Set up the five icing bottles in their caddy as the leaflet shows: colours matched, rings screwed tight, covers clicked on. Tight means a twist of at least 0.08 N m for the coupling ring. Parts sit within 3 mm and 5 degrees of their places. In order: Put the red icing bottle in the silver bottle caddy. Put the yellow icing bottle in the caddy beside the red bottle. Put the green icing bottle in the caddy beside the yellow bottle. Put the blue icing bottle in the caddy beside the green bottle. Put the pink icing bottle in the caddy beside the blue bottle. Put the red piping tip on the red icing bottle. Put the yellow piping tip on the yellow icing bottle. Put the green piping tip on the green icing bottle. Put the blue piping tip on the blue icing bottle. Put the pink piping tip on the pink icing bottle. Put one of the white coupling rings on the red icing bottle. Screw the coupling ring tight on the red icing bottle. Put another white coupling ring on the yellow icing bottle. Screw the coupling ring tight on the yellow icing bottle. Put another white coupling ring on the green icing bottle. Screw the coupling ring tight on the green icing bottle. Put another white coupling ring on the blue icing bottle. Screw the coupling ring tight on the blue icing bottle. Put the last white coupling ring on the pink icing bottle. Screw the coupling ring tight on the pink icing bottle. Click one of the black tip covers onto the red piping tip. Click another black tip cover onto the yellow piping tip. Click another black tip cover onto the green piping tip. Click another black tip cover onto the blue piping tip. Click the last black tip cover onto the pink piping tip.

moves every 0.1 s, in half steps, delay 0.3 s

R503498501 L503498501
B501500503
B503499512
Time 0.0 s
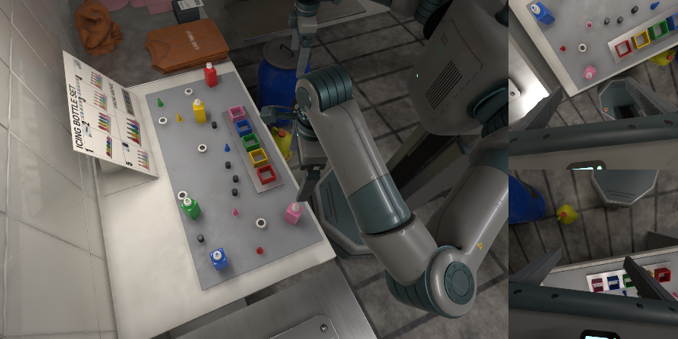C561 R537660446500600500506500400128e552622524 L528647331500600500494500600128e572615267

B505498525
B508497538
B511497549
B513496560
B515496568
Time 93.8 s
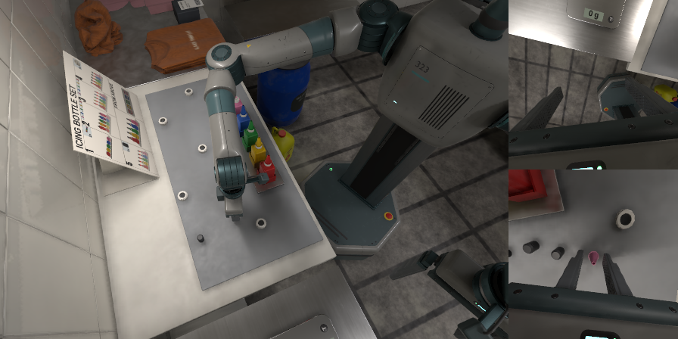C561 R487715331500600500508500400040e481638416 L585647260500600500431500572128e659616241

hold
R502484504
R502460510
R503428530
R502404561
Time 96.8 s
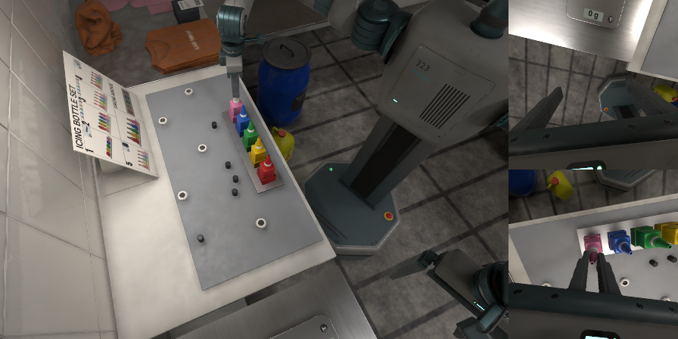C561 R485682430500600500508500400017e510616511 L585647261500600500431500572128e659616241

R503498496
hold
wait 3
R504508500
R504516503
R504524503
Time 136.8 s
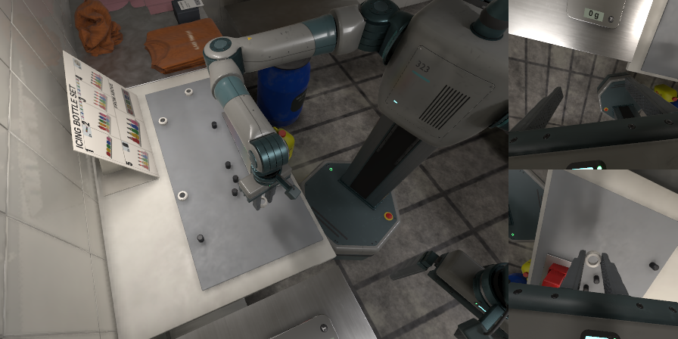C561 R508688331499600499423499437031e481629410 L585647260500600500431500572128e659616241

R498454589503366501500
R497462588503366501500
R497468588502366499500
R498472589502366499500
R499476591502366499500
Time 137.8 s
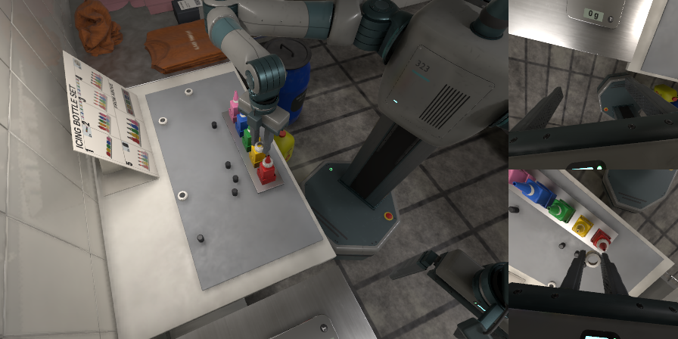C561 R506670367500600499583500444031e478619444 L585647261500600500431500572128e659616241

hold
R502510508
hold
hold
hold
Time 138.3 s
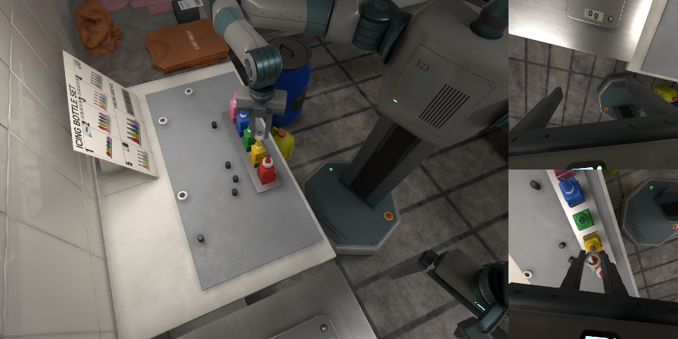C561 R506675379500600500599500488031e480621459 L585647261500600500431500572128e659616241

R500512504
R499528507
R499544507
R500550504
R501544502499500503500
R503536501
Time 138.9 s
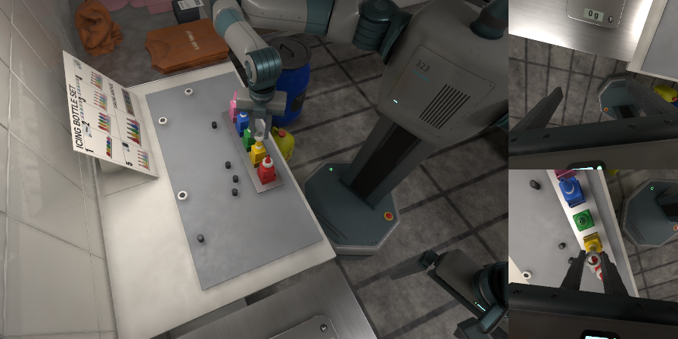C561 R506677380500600500599500488031e481622460 L585647261500600500431500572128e659616241

R503528501
R503522501
R503514501
hold
hold
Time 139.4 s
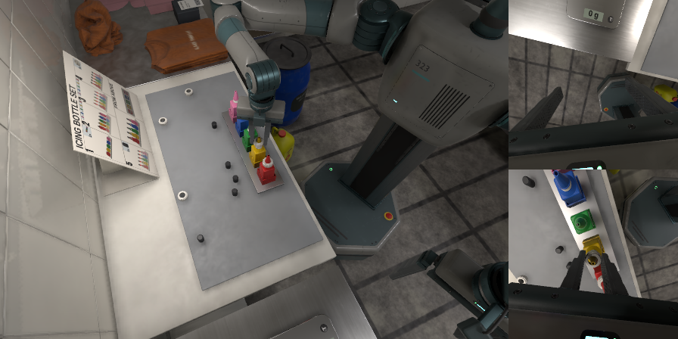C561 R506686380499600500599501488031e481626461 L585647261500600500431500572128e659616241

R503502501500526500500
R502502499499556498500
R502502499499596498500
R504502498499624498500e499502494
R504502498500642500500
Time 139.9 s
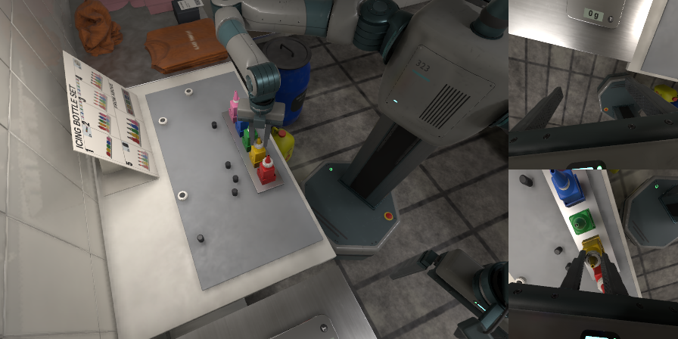C561 R506687380499600500599501486031e481627462 L585647261500600500431500572128e659616241

R503502496500650500500
R501502497499652498500
R501502497499652498500e499500494
R499502498499652498500
R498502496500652500500
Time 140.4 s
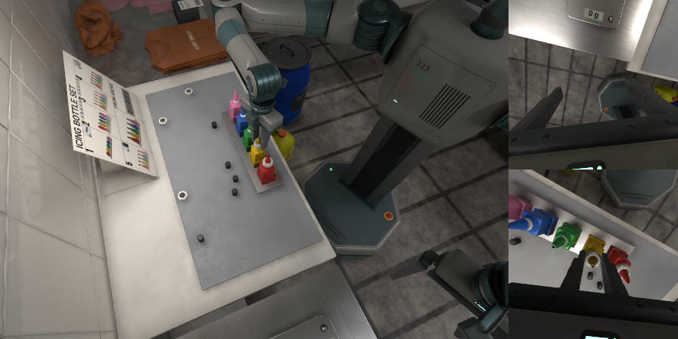C561 R506688380500600500557500418031e481627461 L585647261500600500431500572128e659616241

R496502497500652500500
R497502499498652501500
R497502499498652501500
R496502500498654501500e501500502
R496502502498654501500
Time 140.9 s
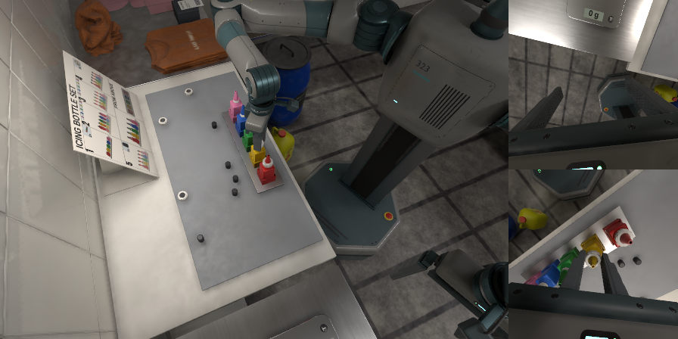C561 R506688379500600500456501410031e481628460 L585647261500600500431500572128e659616241

R496502502500654500500
R497502504501652502500
R497502504500652500500
R498502505500652500500
R498502505500652500500e501502502
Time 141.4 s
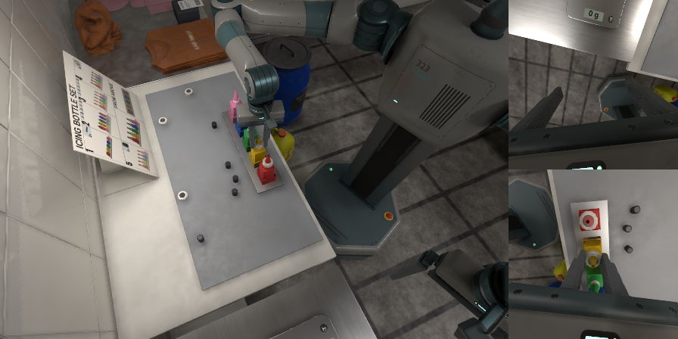C561 R505688379501600500400501495031e481628460 L585647260500600500431500572128e659616241

R498502505500652500500
R501502506500652500500
R501502506500652500500
R503502505500652500500e501504497
R503502505502648499500
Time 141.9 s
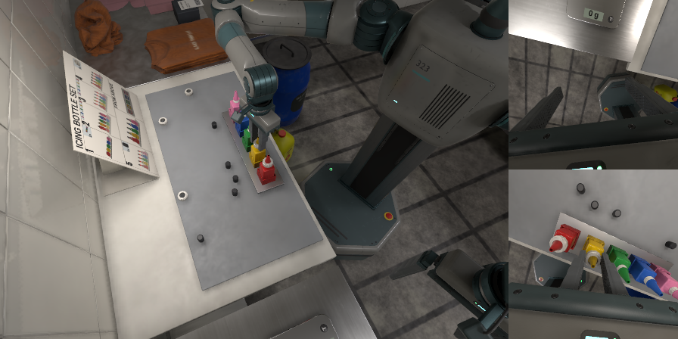C561 R505688379500600499447501585031e481629461 L585647261500600500431500572128e659616241

R504502503500618500500
R504502503500580500500
R504502503500542500500
R501502502500518500500
hold
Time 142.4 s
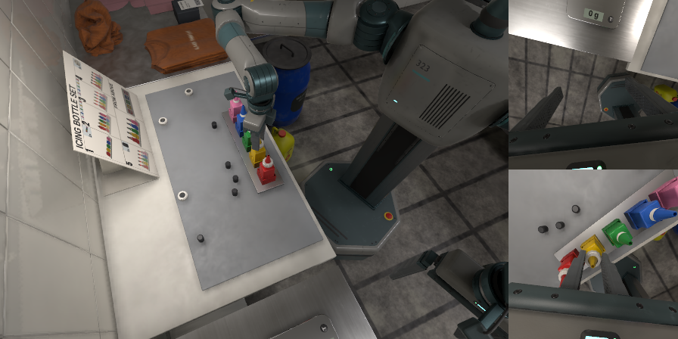C561 R505688380500600500544500590031e482630462 L585647261500600500431500572128e659616241

hold
R501498502
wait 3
R503500501500472500514
R503500501501442502512
R503500501501404502500
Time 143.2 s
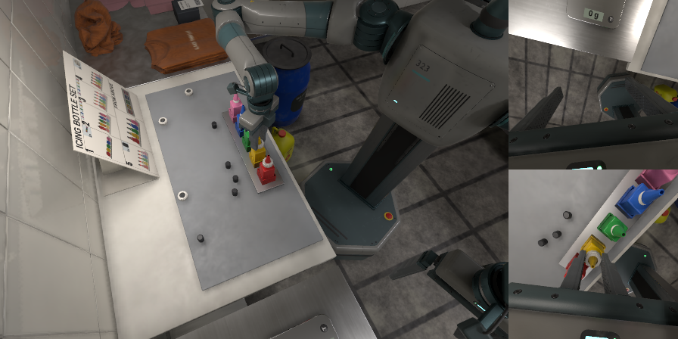C561 R505688380500600500560500580031e482630462 L585647261500600500431500572128e659616241

R503500501501376502500
R503498501500360500500e499498498
R503498501500352500500
R503498501500350500500
R504498500500350500500
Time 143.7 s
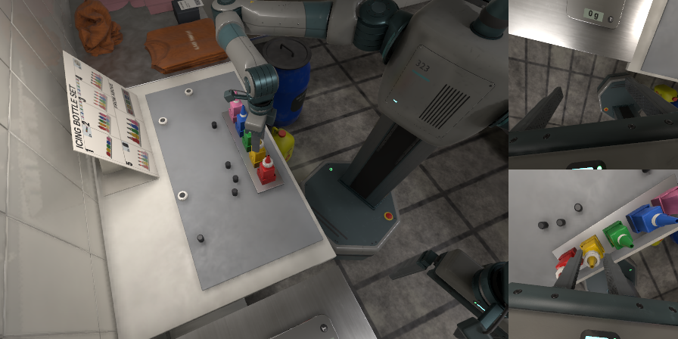C561 R505688380500600500520500598043e482630461 L585647261500600500431500572128e659616241

R504498498500350500500e497494495
R504498498500348500500
R502498499500348500500
R503498501500348500500
R503498501500350500500
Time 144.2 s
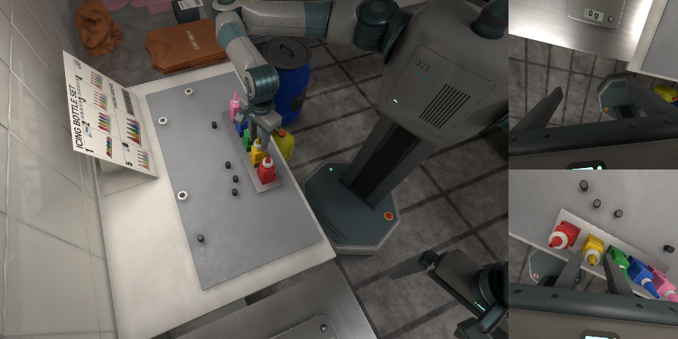C561 R505688380500600500425500567043e482630461 L585647261500600500431500572128e659616241

R503498501500350500500e498494501
R503498501500350500500
R503496501500348500500
R503496501500348500500
R503498501500348500500
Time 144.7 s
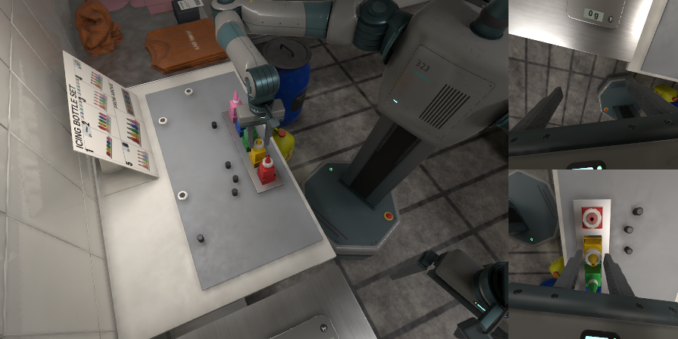C561 R505688380500600500406500467043e481629461 L585647261500600500431500572128e659616241

R501498502500350500500e499494498
R501498502500350500500
R500498500500350500500
R503498501500350500500
R503498501500348500500
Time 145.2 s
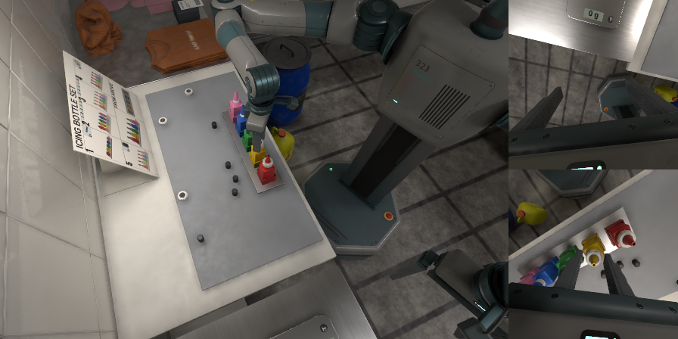C561 R506688380500600500483500401043e481628461 L585647261500600500431500572128e659616241

R503498501501348502500e497496499
R503498501501352502500
R503498501501384502500
R501498502500424500500
R501498502500462500500
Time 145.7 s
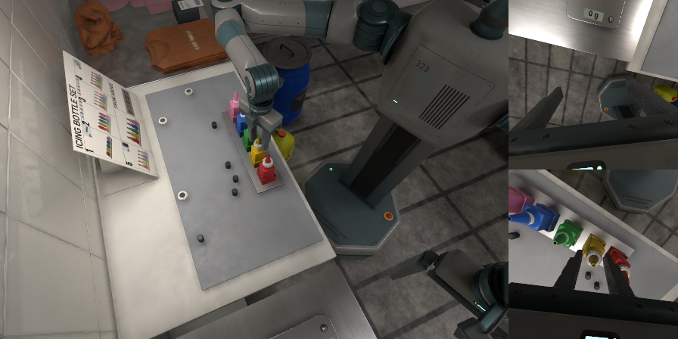C561 R506688380500600500578500438043e481628461 L585647261500600500431500572128e659616241

hold
hold
hold
hold
R502498499500510500483
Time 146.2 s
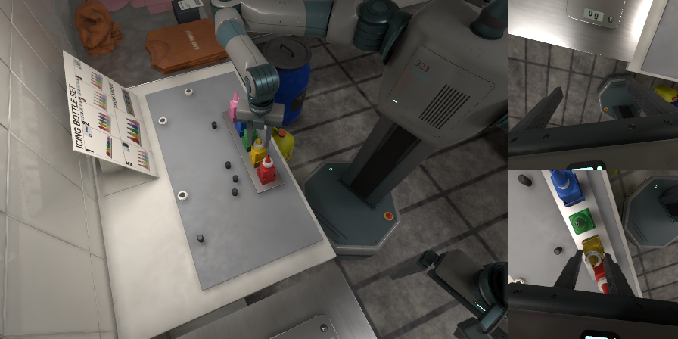C561 R506688380500600500599500488043e481627461 L585647261500600500431500572128e659616241

R502498499500522500500
R503498501500550500500
R501498502500578500500
R501498502500608500500
R501498502500630500500e500500496
R501498502500644500500
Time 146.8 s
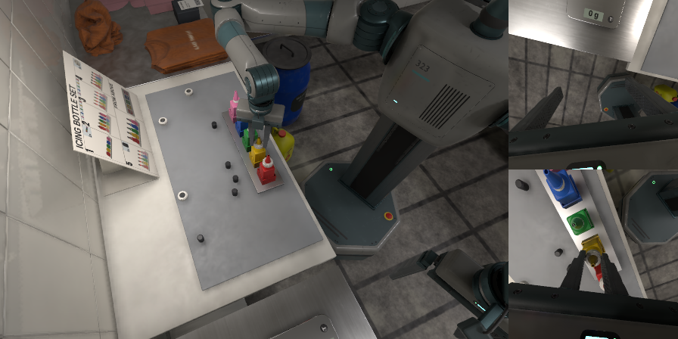C561 R506688380500600500597500477031e481627461 L585647261500600500431500572128e659616241

R501498502500650500500
R501498502500650500500
R501500502500650500500e500500496
R503500501501650502500
R503500501501652502500
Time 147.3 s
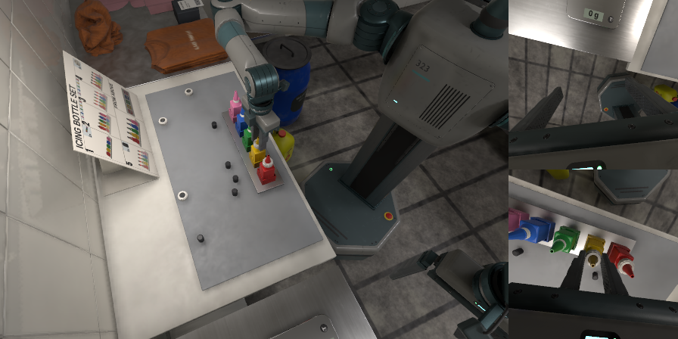C561 R506688380501600500545500411031e481628461 L585647261500600500431500572128e659616241

R503500501500652500500
R501500502500652500500
R501498502500650500500e499502498
R501498502500650500500
R501500502500650500500
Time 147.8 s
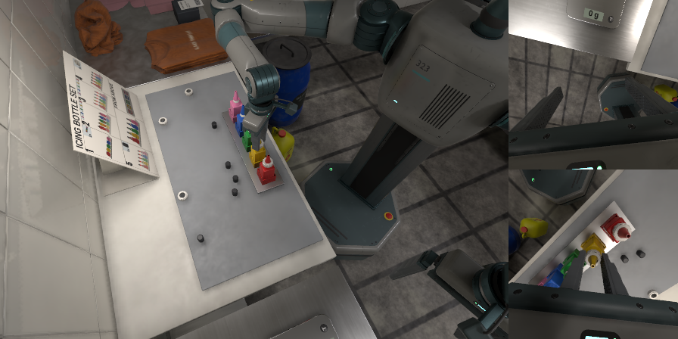C561 R506688380500600500444500417031e481628461 L585647260500600500431500572128e659616241

R501500502498652501500
R501500502499652503500
R501500502501652502500e499502494
R501500502500652500500
R501500502500650500500
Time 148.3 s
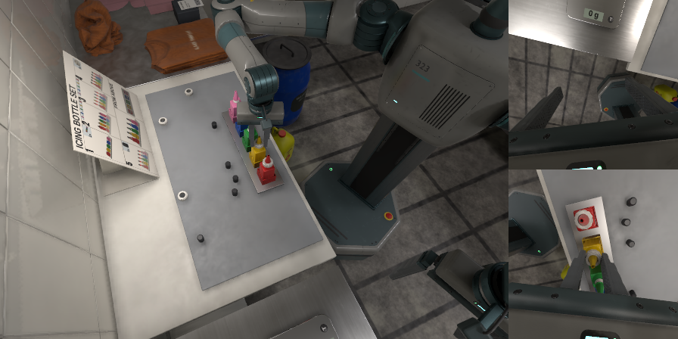C561 R506688380501600500400501509031e482629461 L585647261500600500431500572128e659616241

R501498502500650500500
R503498501500650500500e499504494
R503498501502650499500
R503498501502648499500
R501498502500636500500
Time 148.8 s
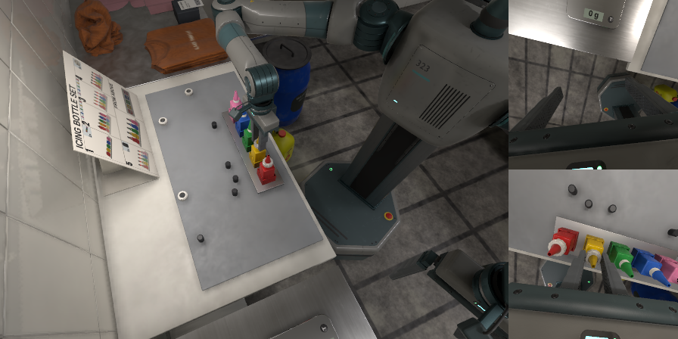C561 R506688380500600499459501591031e482630462 L585647261500600500431500572128e659616241

R501498502501596502500e498500496
R501498502501552502500
hold
hold
R500498500500502500500
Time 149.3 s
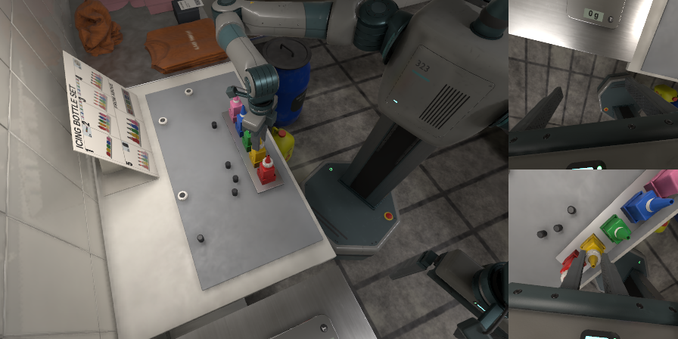C561 R506688380500600499553500585031e482631461 L585647261500600500431500572128e659616241

hold
hold
R503498501498472501514
R503498501498442501512
R503498501501404502500
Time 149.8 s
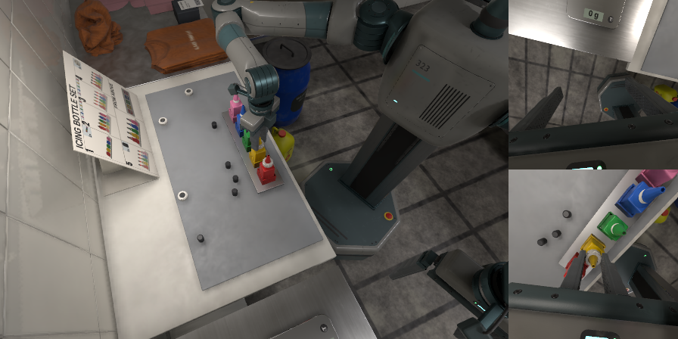C561 R506688380500600500560500580031e482630461 L585647261500600500431500572128e659616241

R503498501501376502500
R503498501501358502500e497492495
R503498501500352500500
R501498502500350500500
R501498502500350500500
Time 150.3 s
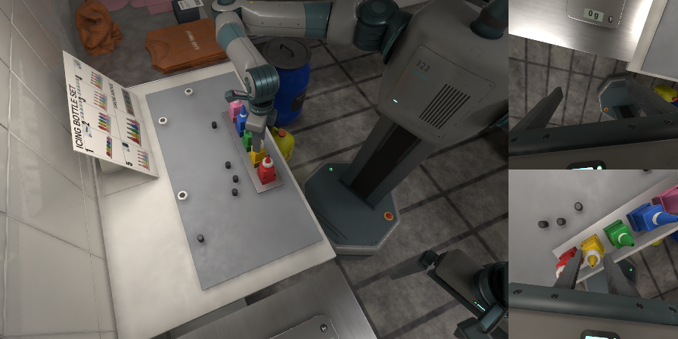C561 R506688380500600500521500598043e482630461 L585647261500600500431500572128e659616241

R501498502500350500500
R503498501500350500500
R503498501500348500500e498496501
R503498501500348500500
R503498501500348500500
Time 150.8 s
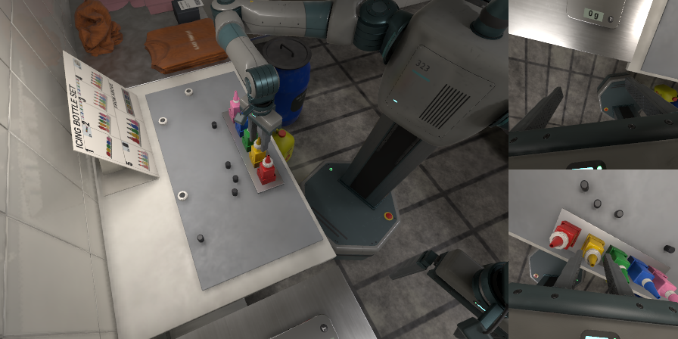C561 R505688380500600500425500566043e481629461 L585647261500600500431500572128e659616241

R502498499500350500500
R502498499500350500500e498494496
R500498500500350500500
R501498502500348500500
R501498502500348500500
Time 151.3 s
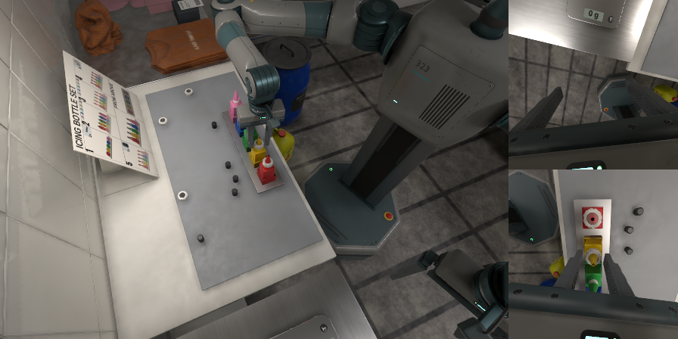C561 R506688380500600500406500467043e481629461 L585647261500600500431500572128e659616241

R503498501500348500500
R503498501500350500500
R503500501500350500500e498494501
R503500501500350500500
R501498502500350500500
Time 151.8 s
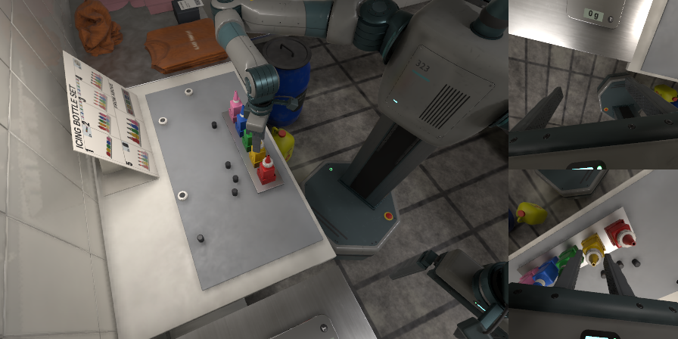C561 R505688380500600500483500401043e481628461 L585647261500600500431500572128e659616241

R501498502500348500500
R501498502501352502500
R503498501501384502500
R503498501498422501500
R503498501500462500500
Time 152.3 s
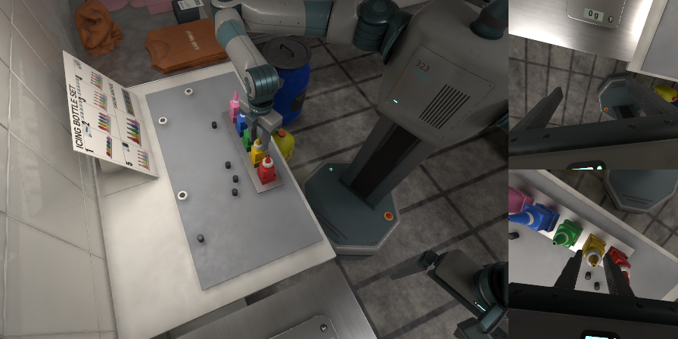C561 R506688380500600500578500437043e481628461 L585647261500600500431500572128e659616241

R501498502500484500500
hold
hold
hold
R503498501500510500483
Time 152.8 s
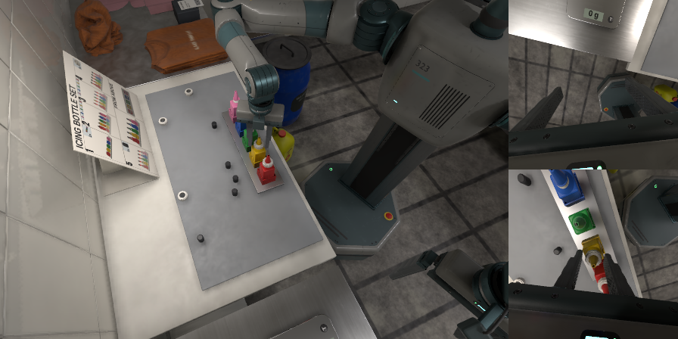C561 R506688380500600500599500488043e481628461 L585647261500600500431500572128e659616241

R503498501500524500500e498494501
R503498501500550500500
R503498501500578500500
R503500501500608500500
R501500502500630500500
R501500502500644500500
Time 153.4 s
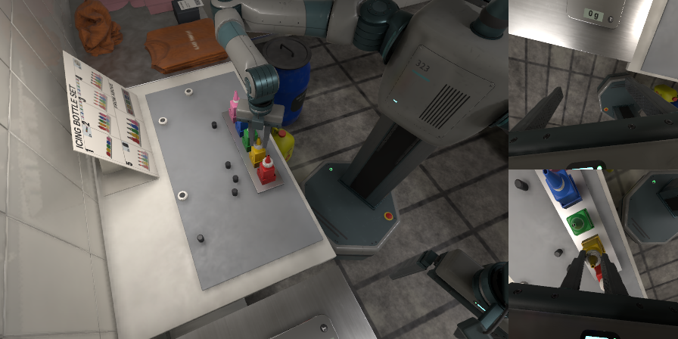C561 R506688380500600500597500477031e481627461 L585647261500600500431500572128e659616241

R501500502500650500500e500502496
R500500500500650500500
R500500500500650500500
R501500502500650500500
R501500502500652500500e500502496
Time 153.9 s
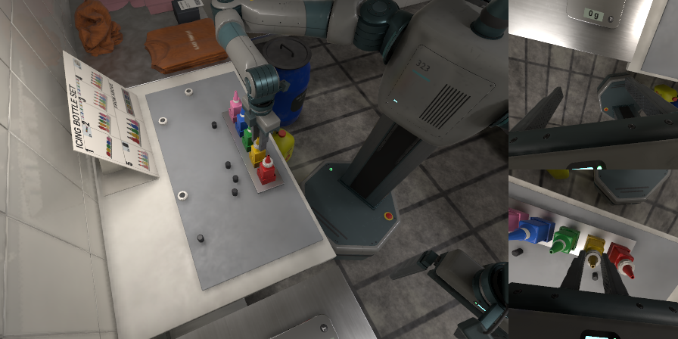C561 R506688380500600500545500411031e481628461 L585647261500600500431500572128e659616241

R501500502500652500500
R501500502500652500500
R501500502500652500500
R501500502501650502500
R501500502501650502500e499502494
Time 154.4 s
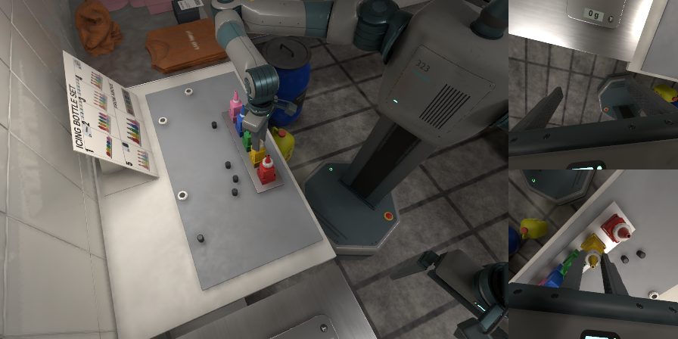C561 R506688380501600500444500417031e481628461 L585647260500600500431500572128e659616241

R501500502501650502500
R501500502500652500500
R501500502499652503500
R501500502501652502500e499502494
R501500502501650502500
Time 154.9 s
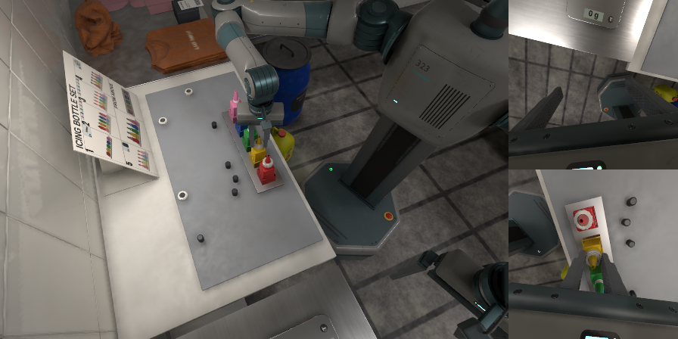C561 R506689380501600500400501509031e481629461 L585647261500600500431500572128e659616241

R501500502500650500500
R501500502500650500500
R501498502500650500500
R501498502500648500500e499500494
R503498501502636499500
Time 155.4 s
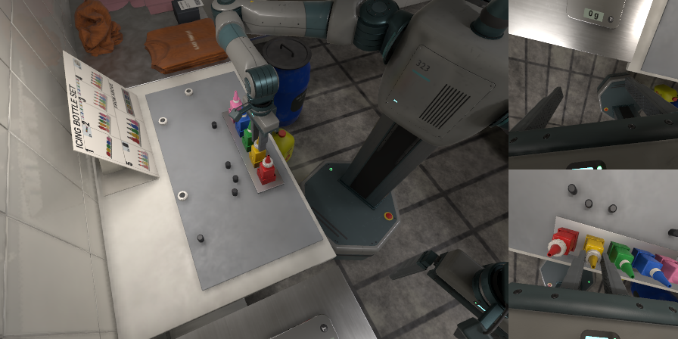C561 R506689380500600500459501591031e482630461 L585647260500600500431500572128e659616241

R503498501501596502500
R503498501500552500500
hold
R501498502500506500500
hold
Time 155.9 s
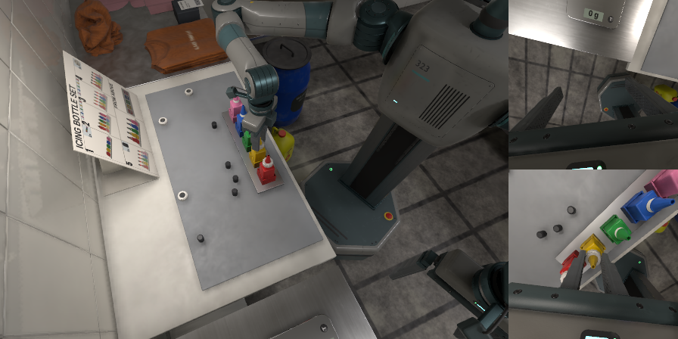C561 R506689380500600500553500585031e482630461 L585647261500600500431500572128e659616241

hold
hold
R500498500501472502515
R500498500501442502512
R503498501500402500500
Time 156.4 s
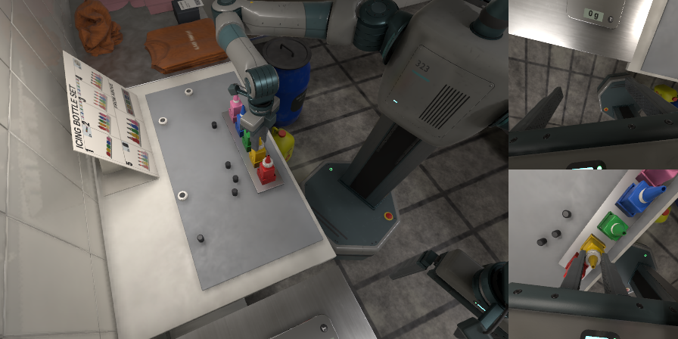C561 R506689380500600500560500580031e482630461 L585647261500600500431500572128e659616241

R503498501500376500500
R503498501500360500500e498494501
R503498501500352500500
R503498501498350501500
R503498501500348500500
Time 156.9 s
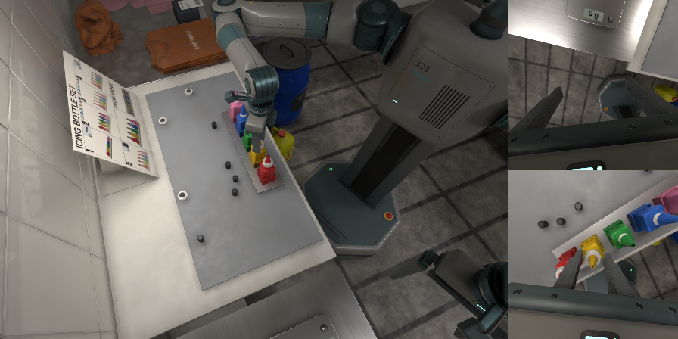C561 R506689380500600500520500598043e482631461 L585647261500600500431500572128e659616241

R501498502498350501500
R501498502500350500500e499498498
R501498502500350500500
R503498501500348500500
R502498499500348500500e497494499
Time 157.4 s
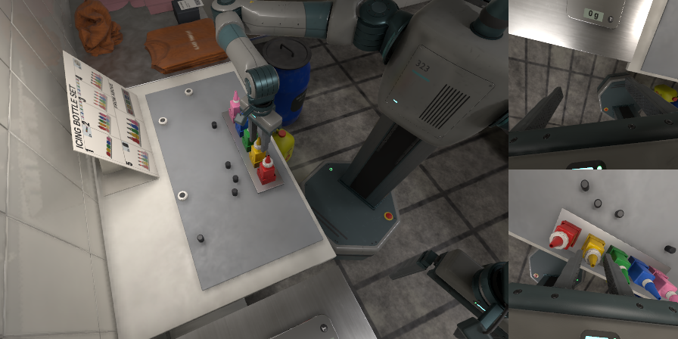C561 R506689380500600500425500566043e482630461 L585647261500600500431500572128e659616241

R502498499498348501500
R503498501498350501500
R503498501500350500500
R503500501501350502500
R501498502501348502500e498494496
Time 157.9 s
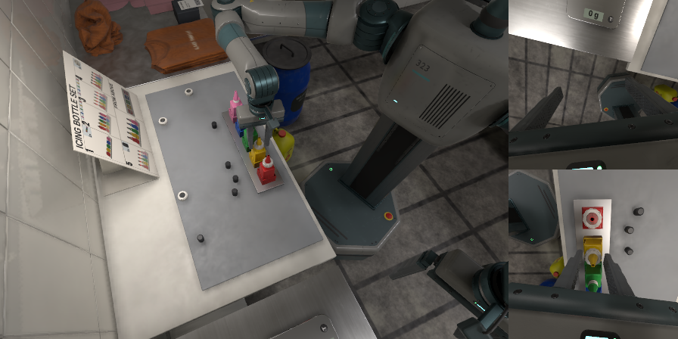C561 R505689380500600500406500467043e481629461 L585647261500600500431500572128e659616241

R501498502500350500500
R501498502500356500500
R503498501500376500500
R503498501500416500500
hold
